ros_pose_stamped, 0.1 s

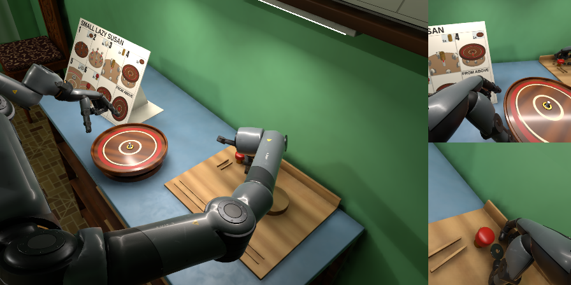R 722 4 13, 3 1 -100, 93 37 3, 25, tips 17 18 107, 27 75 109, 6 44 75, -13 40 67. L 380 386 98, 14 -48 -86, -94 -35 4, 69, tips 17 13 122, 29 -101 125, 6 -44 75, -13 -40 66. Base. Camera 126 -526 776, 47 59 -65, 80 -60 4
right_pose: {position: {x: 0.7220, y: 0.0042, z: 0.0132}, orientation: {x: 0.560, y: 0.829, z: 0.014, w: 0.010}}
right_gripper: {position: 0.0249}
right_thumb: {thumb_x: 0.0172, thumb_y: 0.0178, thumb_z: 0.1072}
right_index: {index_x: 0.0265, index_y: 0.0747, index_z: 0.1089}
right_middle: {middle_x: 0.0056, middle_y: 0.0439, middle_z: 0.0748}
right_ring: {ring_x: -0.0131, ring_y: 0.0403, ring_z: 0.0670}
left_pose: {position: {x: 0.3799, y: 0.3857, z: 0.0978}, orientation: {x: 0.796, y: -0.546, z: 0.202, w: 0.164}}
left_gripper: {position: 0.0690}
left_thumb: {thumb_x: 0.0167, thumb_y: 0.0131, thumb_z: 0.1218}
left_index: {index_x: 0.0285, index_y: -0.1009, index_z: 0.1251}
left_middle: {middle_x: 0.0056, middle_y: -0.0439, middle_z: 0.0749}
left_ring: {ring_x: -0.0131, ring_y: -0.0401, ring_z: 0.0663}
base: {forward: 0.0000, left: 0.0000, turn_left: 0.000}

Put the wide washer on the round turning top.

right_pose: {position: {x: 0.7216, y: 0.0050, z: 0.0089}, orientation: {x: 0.559, y: 0.829, z: 0.014, w: 0.010}}
right_gripper: {position: 0.0255}
right_thumb: {thumb_x: 0.0171, thumb_y: 0.0178, thumb_z: 0.1071}
right_index: {index_x: 0.0264, index_y: 0.0749, index_z: 0.1090}
right_middle: {middle_x: 0.0056, middle_y: 0.0439, middle_z: 0.0742}
right_ring: {ring_x: -0.0131, ring_y: 0.0403, ring_z: 0.0675}
left_pose: {position: {x: 0.3797, y: 0.3857, z: 0.0979}, orientation: {x: 0.796, y: -0.546, z: 0.202, w: 0.164}}
left_gripper: {position: 0.0687}
left_thumb: {thumb_x: 0.0166, thumb_y: 0.0130, thumb_z: 0.1218}
left_index: {index_x: 0.0285, index_y: -0.1050, index_z: 0.1232}
left_middle: {middle_x: 0.0056, middle_y: -0.0433, middle_z: 0.0746}
left_ring: {ring_x: -0.0134, ring_y: -0.0409, ring_z: 0.0655}
